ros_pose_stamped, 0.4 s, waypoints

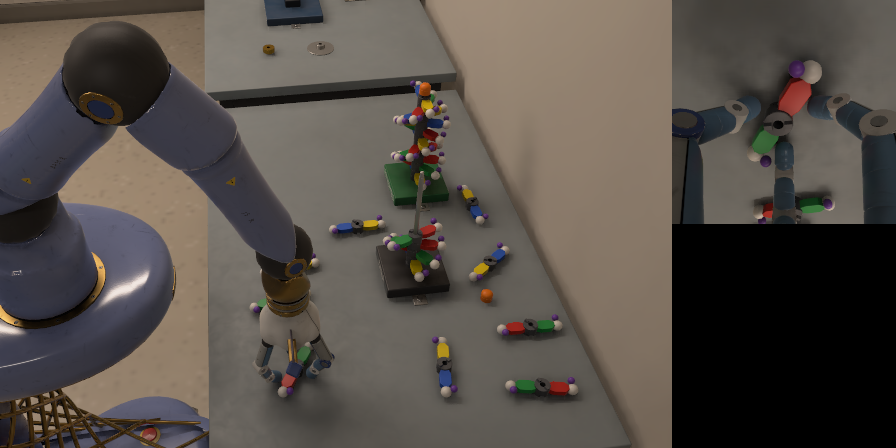R 402 -101 796, 0 0 -100, -85 53 0, 45, tips 0 -30 146, 26 15 146, -27 16 146. Base. Camera 380 -711 1675, 11 72 -69, 99 -15 0
pose: {position: {x: 0.4025, y: -0.1014, z: 0.7957}, orientation: {x: 0.486, y: -0.874, z: 0.001, w: 0.001}}
gripper: {position: 0.0452}
thumb: {thumb_x: 0.0000, thumb_y: -0.0303, thumb_z: 0.1465}
index: {index_x: 0.0262, index_y: 0.0152, index_z: 0.1465}
middle: {middle_x: -0.0269, middle_y: 0.0158, middle_z: 0.1464}
base: {forward: 0.0000, left: 0.0000, turn_left: 0.000}

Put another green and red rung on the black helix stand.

pose: {position: {x: 0.4027, y: -0.1014, z: 0.7959}, orientation: {x: 0.486, y: -0.874, z: 0.001, w: 0.001}}
gripper: {position: 0.0313}
thumb: {thumb_x: 0.0000, thumb_y: -0.0227, thumb_z: 0.1465}
index: {index_x: 0.0200, index_y: 0.0110, index_z: 0.1466}
middle: {middle_x: -0.0209, middle_y: 0.0117, middle_z: 0.1464}
base: {forward: 0.0000, left: 0.0001, turn_left: 0.000}
